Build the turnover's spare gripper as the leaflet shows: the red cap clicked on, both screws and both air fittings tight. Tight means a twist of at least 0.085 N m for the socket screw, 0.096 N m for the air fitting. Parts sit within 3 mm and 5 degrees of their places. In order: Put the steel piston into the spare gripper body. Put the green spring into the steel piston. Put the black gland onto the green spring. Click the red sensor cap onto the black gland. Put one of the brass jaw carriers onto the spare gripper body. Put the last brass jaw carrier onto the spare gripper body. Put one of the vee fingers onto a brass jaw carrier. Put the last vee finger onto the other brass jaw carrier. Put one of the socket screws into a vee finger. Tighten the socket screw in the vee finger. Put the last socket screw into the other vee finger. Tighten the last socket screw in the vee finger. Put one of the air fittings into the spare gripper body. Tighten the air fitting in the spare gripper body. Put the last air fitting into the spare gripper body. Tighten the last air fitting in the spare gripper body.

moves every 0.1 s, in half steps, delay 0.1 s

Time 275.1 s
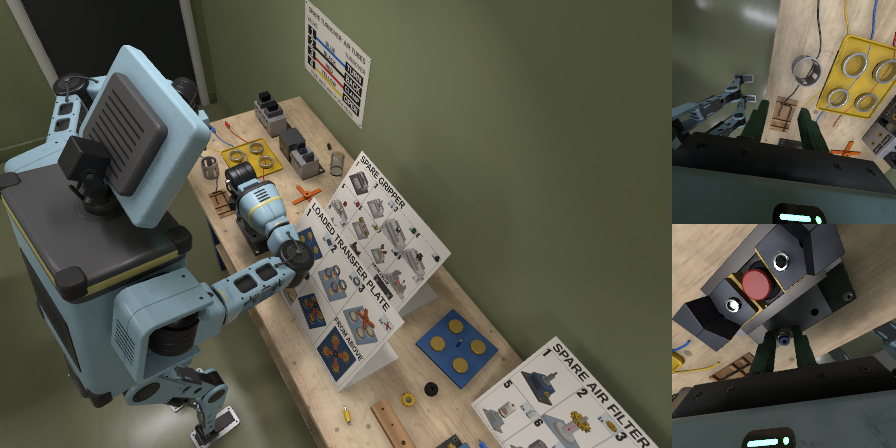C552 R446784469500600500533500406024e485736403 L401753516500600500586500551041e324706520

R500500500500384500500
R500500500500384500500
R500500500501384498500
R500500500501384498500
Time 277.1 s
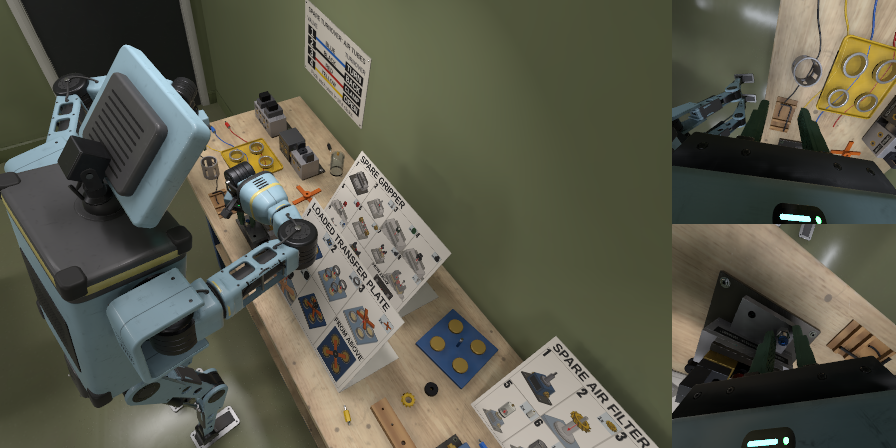C552 R446784469500600500402500519024e488719406 L401753516500600500586500551041e324706520

hold
R500500500500500500500
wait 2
R500500500500500500475
hold
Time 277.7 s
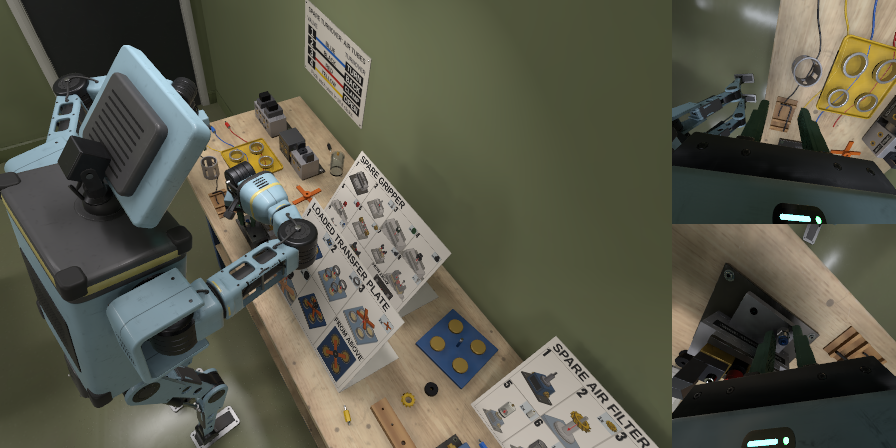C552 R446784469500600500401500514019e488719406 L401753516500600500586500551041e324706520

hold
hold
R500500500500508500500
R500500500500548500500
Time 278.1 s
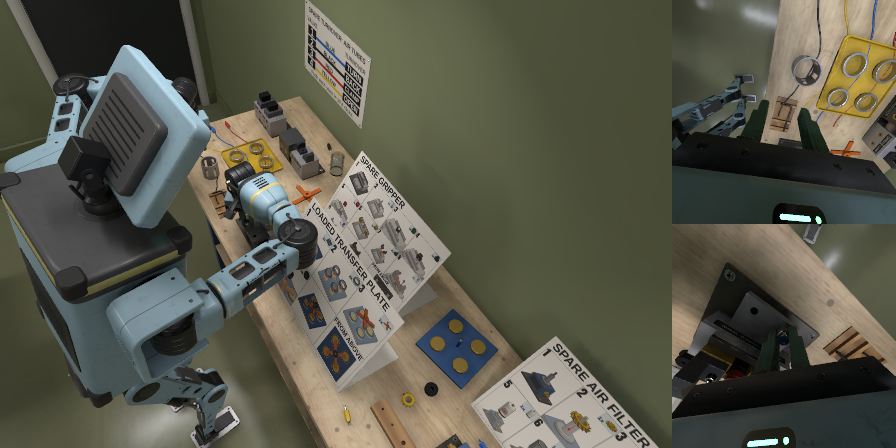C552 R446784469500600500401500515014e488719406 L401753516500600500586500551041e324706520

R500500500499592502500
R498500499499612502500
R498500499502616501500
R498500499502614501500
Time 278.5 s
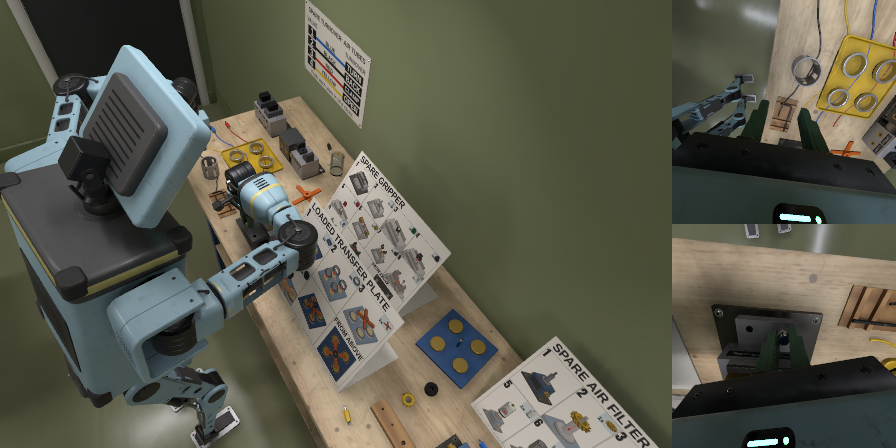C552 R446784469500600500432500574014e488720406 L401753516500600500586500551041e324706520

R498500499499614502500e498520496
R497500500500616503500
R497500500502616501500
R497500500502614501500
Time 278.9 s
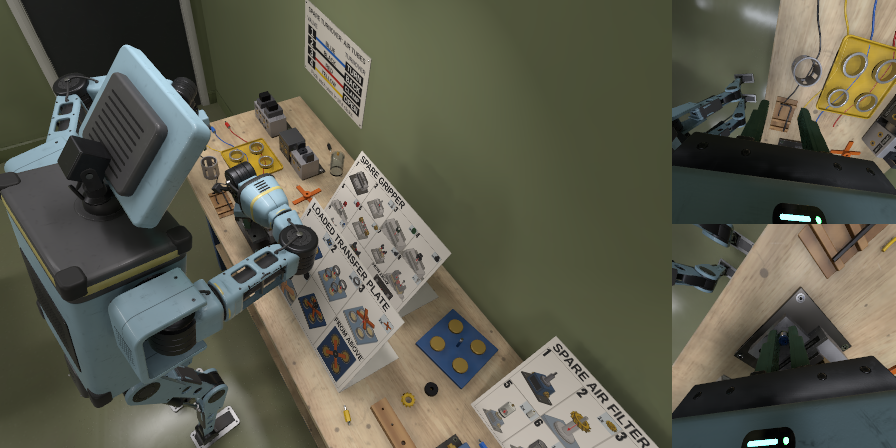C552 R446784468500600500523500597014e488724405 L401753516500600500586500551041e324705520

R499498502500616503500
R499498502500616503500
R499498502502614501500
R499498502500614500500
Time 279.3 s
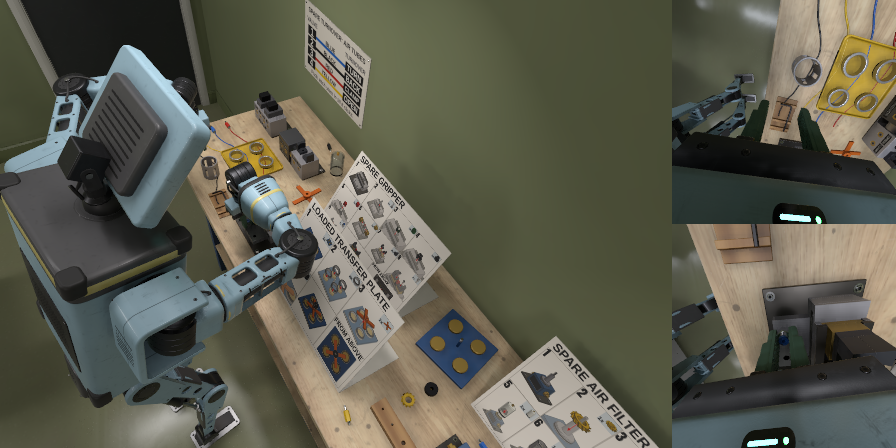C552 R446784468500600500589500545014e488728404 L401753516500600500586500551041e324706520

R499498502500616500500
R499498502502616501500
R500498503502616501500
R500498503500616500500
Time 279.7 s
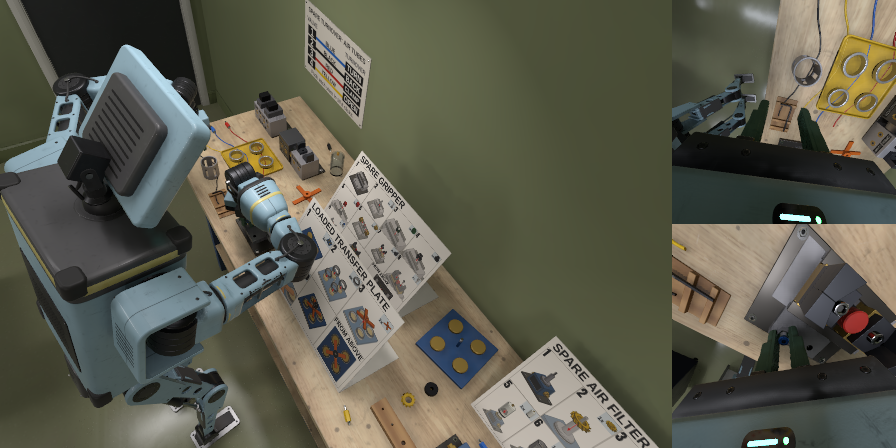C552 R446784468500600500595500470014e487730404 L401753516500600500586500551041e324705520

R500498503500616500500
R500498503502616501500
R500498503502614501500
R502498501500614500500
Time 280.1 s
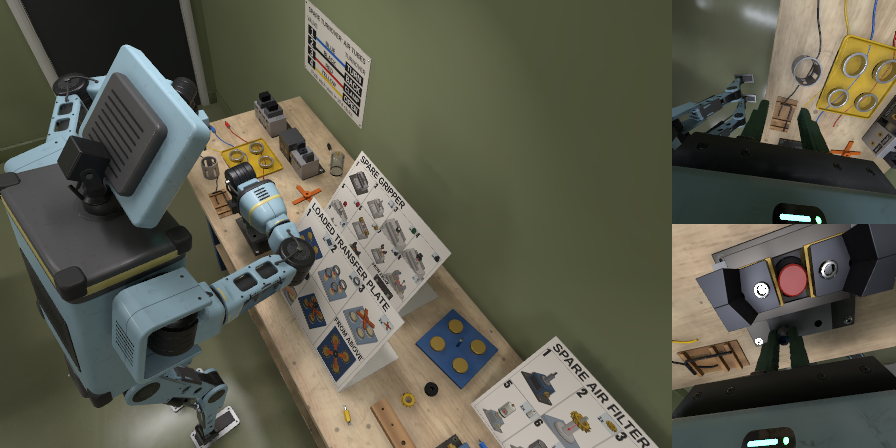C552 R446784468500600500538500408014e486735403 L401753516500600500586500551041e324705520

R502498501500616500500
R502498501502614501500e485532496
R502498501502608501500
R502498501500568500500
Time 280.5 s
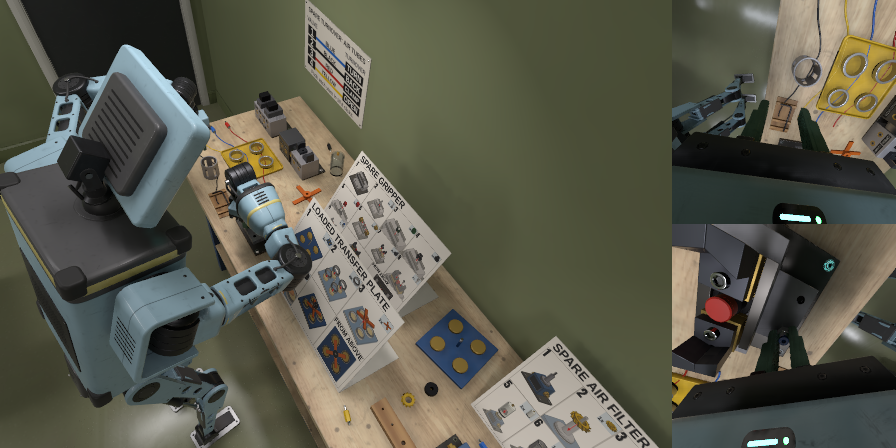C552 R446784468500600500447500415014e482742402 L401753516500600500586500551041e324705520

hold
hold
hold
R500498500500500500510
hold
